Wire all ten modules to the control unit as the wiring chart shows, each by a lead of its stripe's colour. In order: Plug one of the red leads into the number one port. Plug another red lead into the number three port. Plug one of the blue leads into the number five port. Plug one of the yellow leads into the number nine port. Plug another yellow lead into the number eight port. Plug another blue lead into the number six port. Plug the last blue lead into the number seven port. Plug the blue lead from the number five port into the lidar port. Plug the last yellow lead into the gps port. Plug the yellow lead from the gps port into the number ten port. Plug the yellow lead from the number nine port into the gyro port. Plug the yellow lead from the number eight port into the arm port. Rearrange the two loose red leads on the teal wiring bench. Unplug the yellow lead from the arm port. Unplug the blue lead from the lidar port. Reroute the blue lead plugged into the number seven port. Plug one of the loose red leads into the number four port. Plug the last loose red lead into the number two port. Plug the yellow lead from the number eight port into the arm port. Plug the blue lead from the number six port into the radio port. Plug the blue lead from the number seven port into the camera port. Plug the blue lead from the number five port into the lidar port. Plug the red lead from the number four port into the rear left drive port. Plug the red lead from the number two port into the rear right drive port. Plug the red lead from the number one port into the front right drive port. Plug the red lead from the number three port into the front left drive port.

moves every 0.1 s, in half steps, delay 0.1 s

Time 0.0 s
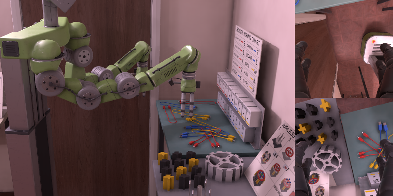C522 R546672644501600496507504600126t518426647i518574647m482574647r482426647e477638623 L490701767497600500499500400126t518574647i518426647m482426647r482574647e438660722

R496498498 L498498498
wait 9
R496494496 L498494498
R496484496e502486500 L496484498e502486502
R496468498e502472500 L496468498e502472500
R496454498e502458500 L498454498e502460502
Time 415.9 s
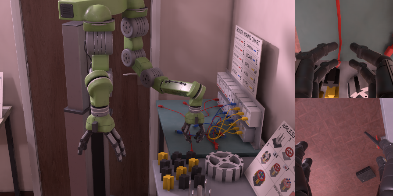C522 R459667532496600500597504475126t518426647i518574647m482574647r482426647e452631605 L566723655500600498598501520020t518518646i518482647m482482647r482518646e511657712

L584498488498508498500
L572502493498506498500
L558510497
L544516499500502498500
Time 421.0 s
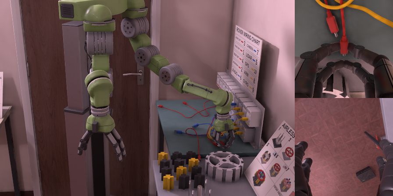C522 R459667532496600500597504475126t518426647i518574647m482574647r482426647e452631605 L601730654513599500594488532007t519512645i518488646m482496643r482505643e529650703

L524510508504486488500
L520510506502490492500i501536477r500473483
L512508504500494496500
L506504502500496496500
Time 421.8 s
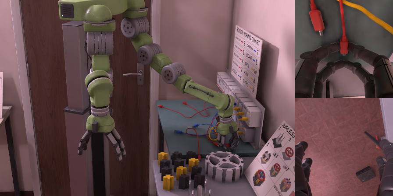C522 R459667532496600500597504475126t518426647i518574647m482574647r482426647e452631605 L607732656521598505589479542007t519512645i518488646m482496643r482505643e532648700

hold
hold
Lt500479489i501531482m500523486r500477486
Lt500491496i500514494m500510495r500490495
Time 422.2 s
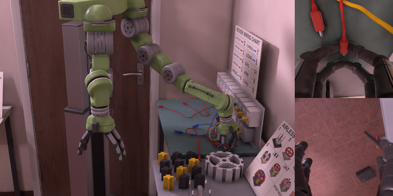C522 R459667532496600500597504475126t518426647i518574647m482574647r482426647e452631605 L607732656521598505589479542007t519512645i518488646m482496643r482505643e532648700

Lt500501500i500500501m500500501r500500501
Lt500501500i500499500m500499500r500501500
Lt500501500i500499500m500499500r500501500
Lt500502500i500499499m500499499r500501499
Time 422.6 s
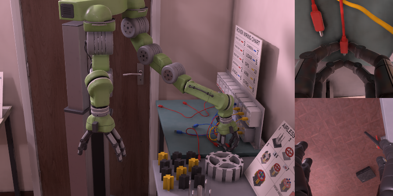C522 R459667532496600500597504475126t518426647i518574647m482574647r482426647e452631605 L607732656521598505589479542012t519514646i518486647m482493644r482508644e532648700

Li500498499m500498499r500502499
Lt500502499
hold
Lt500501500i500498500m500495502r500504502
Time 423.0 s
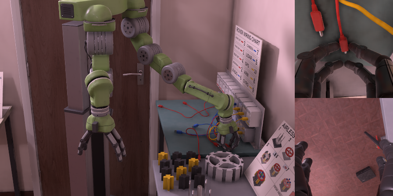C522 R459667532496600500597504475126t518426647i518574647m482574647r482426647e452631605 L607732656521598505589479542016t519516645i518484646m482492643r482509643e532648700

Lt500501501m500493503r500506503
Lm500492503r500507503
Lt500501501
Lr500503501
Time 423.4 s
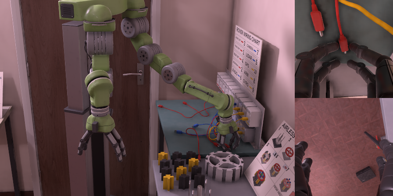C522 R459667532496600500597504475126t518426647i518574647m482574647r482426647e452631605 L607732656521598505589479542018t519517646i518483646m482484646r482516646e532648700

Lr500502501
Lm500499500
L498496502
L496492502
L496488502m500499500
L494482504
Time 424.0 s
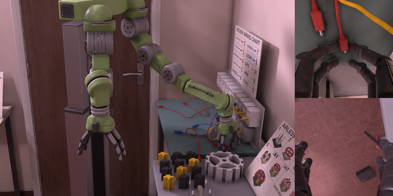C522 R459667532496600500597504475126t518426647i518574647m482574647r482426647e452631605 L607731656521598504589479542019t519518647i518483646m482483646r482517647e532648700

L492476506498498502500
L486478512496494504500
L480482520492490508500
L475486528490488510500
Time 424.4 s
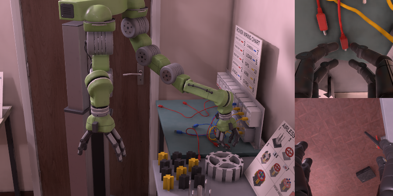C522 R459667532496600500597504475126t518426647i518574647m482574647r482426647e452631605 L605727657519598503588482544019t519518647i518483646m482482646r482517647e529650704

L473490535488486512500
L471498533486486514500
L470502527488488514500
L474508516492492510500
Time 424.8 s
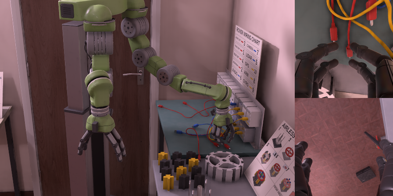C522 R459667532496600500597504475126t518426647i518574647m482574647r482426647e452631605 L599726662511599496585492553019t519518647i518483646m482482646r482517647e526653710

L480512506494498508500
L484512502496500506500
L490508502498500504500
hold
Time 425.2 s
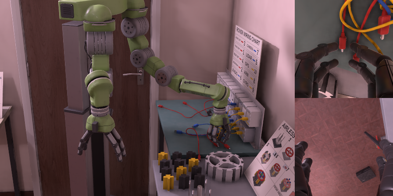C522 R459667532496600500597504475126t518426647i518574647m482574647r482426647e452631605 L594729664505600492583500556019t519518647i518483646m482482646r482517647e524656712

hold
hold
L498498502500498500500t500499500m500501500
L498498502500496500500
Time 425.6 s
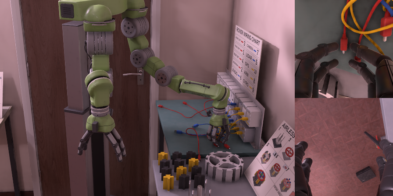C522 R459667532496600500597504475126t518426647i518574647m482574647r482426647e452631605 L594730664505600492583501556019t519518647i518483646m482482646r482517647e524655712

L496498502500494500500
L496496502500490500500
L496496500500486502500
L494496500502484502500
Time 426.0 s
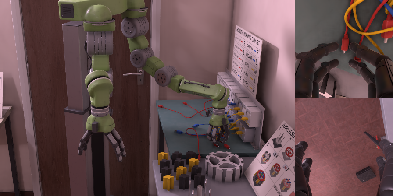C522 R459667532496600500597504475126t518426647i518574647m482574647r482426647e452631605 L593729664505600492578501562018t519517647i518483646m482483646r482517647e524655712

L492494500502480502500
L492492500502476500500
L492492500502472502500
L490492500502468502500
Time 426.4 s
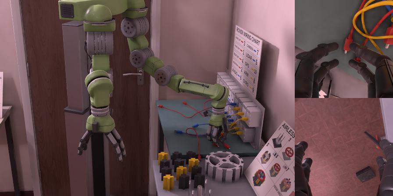C522 R459667532496600500597504475126t518426647i518574647m482574647r482426647e452631605 L592728665505600495567501575018t519517647i518483646m482483646r482517647e524654711

L490492498502466502500
L490492498502464504500
L492492498502462504500
L492494500502462502500
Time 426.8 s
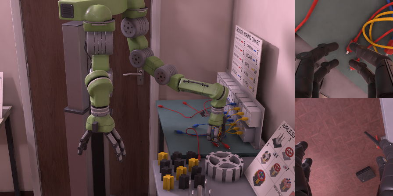C522 R459667532496600500597504475126t518426647i518574647m482574647r482426647e452631605 L589727665503600498545500589018t519517647i518483646m482483646r482517647e524652710

L494494502500460502500
L494494502500460502500
L494496502500462502500
L496496502500462500500
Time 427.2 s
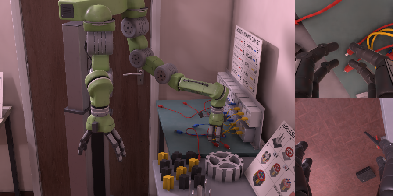C522 R459667532496600500597504475126t518426647i518574647m482574647r482426647e452631605 L587726666503600499517500599018t519517647i518483646m482483646r482517647e524651710

L498498502500462500500
L498498502500462500500
L498496502500462500500
L498498502500462500500
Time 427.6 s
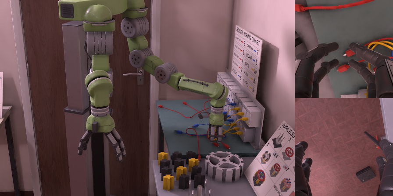C522 R459667532496600500597504475126t518426647i518574647m482574647r482426647e452631605 L586726666503600500492500600018t519517647i518483646m482483646r482517647e524650710

L498500502500460500500
L500498502498460500500
L500498502498462500500
L498498502500462500500
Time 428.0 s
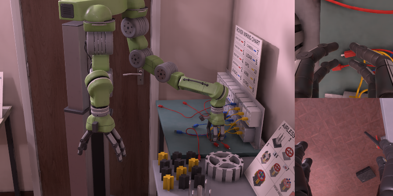C522 R459667532496600500597504475126t518426647i518574647m482574647r482426647e452631605 L585726667503600500460501592018t519517647i518483646m482483646r482517647e524649710

L498498502500462500500
L498498502500462500500
L498500502500462500500
L500498502500460500500
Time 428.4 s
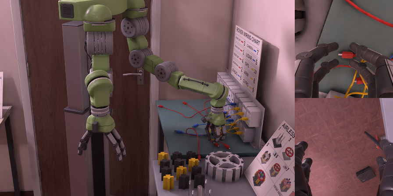C522 R459667532496600500597504475126t518426647i518574647m482574647r482426647e452631605 L583726667502600502436500577018t519517647i518483646m482483646r482517647e524648709

L500498502500460500500
L498498504500462500500
L498498504500462500500
L498498504498462500500
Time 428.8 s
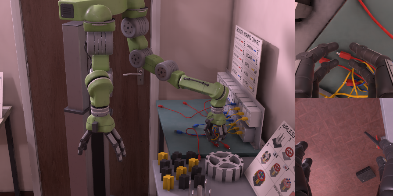C522 R459667532496600500597504475126t518426647i518574647m482574647r482426647e452631605 L582726666502600502419500558018t519517647i518483646m482483646r482517647e524647709

L500498502498462500500
L500500502500460500500
L500500502500460500500
L500500504500462500500
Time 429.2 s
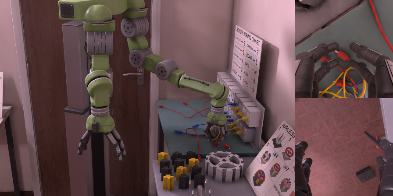C522 R459667532496600500597504475126t518426647i518574647m482574647r482426647e452631605 L581726665501600502404500529018t519517647i518483646m482483646r482517647e525645709

L502500504498462500500
L502502504498462500500
L504504504498462500500
L506502506498462500500
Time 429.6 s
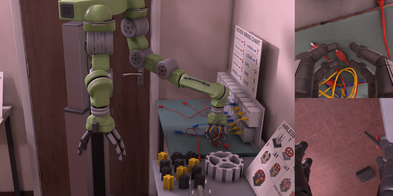C522 R459667532496600500597504475126t518426647i518574647m482574647r482426647e452631605 L581727665500600502400500501018t519517647i518483646m482483646r482517647e525645709

L504504506496462500500
L504506506496462498500
L506506506496464498500
L508504506496466498500
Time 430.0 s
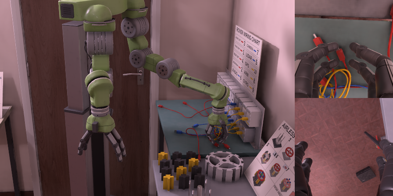C522 R459667532496600500597504475126t518426647i518574647m482574647r482426647e452631605 L582728664500600499403500476018t519517647i518483646m482483646r482517647e525644710

L506504506496472500500
L506506504496474500500
L506504504498478498500
L504502504498482498500
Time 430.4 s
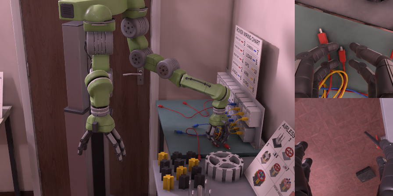C522 R459667532496600500597504475126t518426647i518574647m482574647r482426647e452631605 L584729663501600497410499457018t519517647i518483646m482483646r482517647e526644711

L500502504498486500500
L500500504498488500500
L500500504500492498500
L500500504500496498500
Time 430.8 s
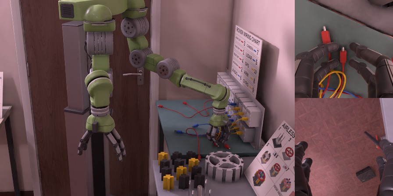C522 R459667532496600500597504475126t518426647i518574647m482574647r482426647e452631605 L585730663502600496415500447018t519517647i518483646m482483646r482517647e526645711

hold
L500498502
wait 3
L498502502
L500504502
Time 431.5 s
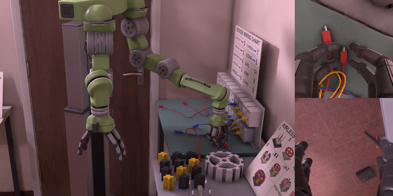C522 R459667532496600500597504475126t518426647i518574647m482574647r482426647e452631605 L585730663502600496415500447018t519517647i518483646m482483646r482517647e526645711

L500508500
L500510500
L500512500
L500512500
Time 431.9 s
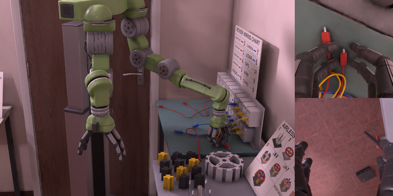C522 R459667532496600500597504475126t518426647i518574647m482574647r482426647e452631605 L585732663502600496415500447018t519517647i518483646m482483646r482517647e527645710

L500510500
L500506502
L498506502i500500501
Le500526500
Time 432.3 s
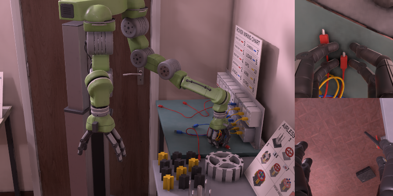C522 R459667532496600500597504475126t518426647i518574647m482574647r482426647e452631605 L585734662502600497415500447018t519517647i518483646m482483646r482517647e527645710

L498504502
Le500522500
hold
hold
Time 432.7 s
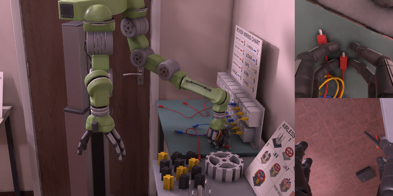C522 R459667532496600500597504475126t518426647i518574647m482574647r482426647e452631605 L585734662502600497415500447018t519517647i518483647m482483646r482517646e527647710

hold
Lm500500501
Lt500495500i500506500m500504501r500496501
Lm500504500
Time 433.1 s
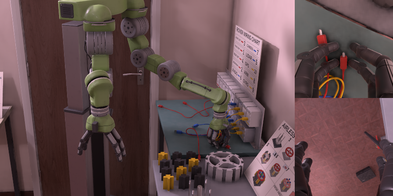C522 R459667532496600500597504475126t518426647i518574647m482574647r482426647e452631605 L585734662502600497415500447018t519517647i518483647m482483646r482517646e527647710

Lt500495500i500506500m500505500r500495500
Lt500496500i500504500m500506500r500494500
Lt500497499i500506498m500506498r500494498
Lt500488494i500519491m500519491r500480491
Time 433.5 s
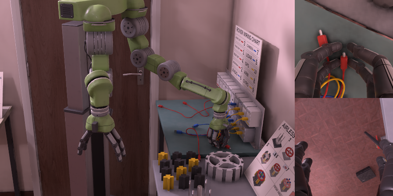C522 R459667532496600500597504475126t518426647i518574647m482574647r482426647e452631605 L585734662502600497415500447006t519511647i518489647m482487647r482515647e527647710

Lt500480489i500529483m500530483r500468483
Lt500482490m500530483r500468483
Li500524485m500530483
hold
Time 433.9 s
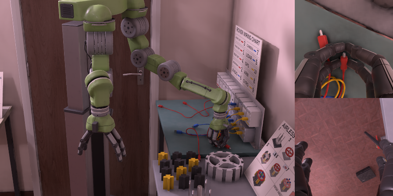C522 R459667532496600500597504475126t518426647i518574647m482574647r482426647e452631605 L585734662502600497415500447000t519506644i518496644m482489646r482512646e527647710

Lt500484491i500523486m500529484r500470484
hold
Lt500484492i500522487m500529485r500471485
Lm500528485
Le500516500
Lt500485492i500521487r500472485e498528502
Lt500486493i500520489m500526487r500473487e496540504
Lt500487493i500519489m500525487r500474487
Lt500488494i500518490m500524488r500475488e494550504
Lr500476489e494550504
L498500502i500517491m500523489
Lr500477489
L496496502500502500500t500489494
